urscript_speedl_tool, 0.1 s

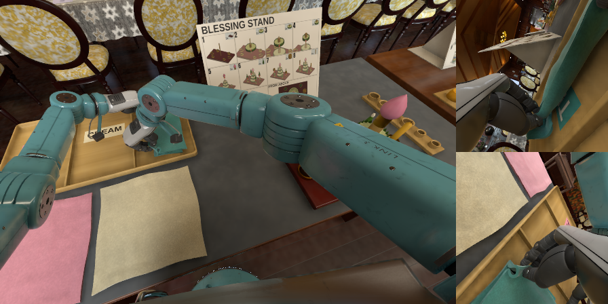R -236 468 352, 1 95 32, -95 11 -29, 0, tips 13 41 123, 24 52 125, 4 58 125. L -294 470 521, 16 80 57, -85 41 -34, 0, tips 15 -40 124, 21 -53 126, 4 -50 125. Base. Head -8 55. Camera 507, 0 82 57, 100 0 0

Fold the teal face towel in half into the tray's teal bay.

speedl(in_tool([0.000, 0.000, 0.000, 0.00, 0.00, 0.00]), a=5) # right
rq_move(255) # right
set_thumb([0.000, 0.000, 0.000]) # right
set_index([0.000, 0.000, 0.000]) # right
set_middle([0.000, 0.000, 0.000]) # right
speedl(in_tool([0.002, 0.000, 0.004, 0.00, 0.00, 0.00]), a=5) # left
rq_move(255) # left
set_thumb([0.000, 0.000, 0.000]) # left
set_index([0.000, 0.000, 0.000]) # left
set_middle([0.000, 0.000, 0.000]) # left
set_base([0.000, 0.000, 0.00])
set_head([0.00, 0.00])
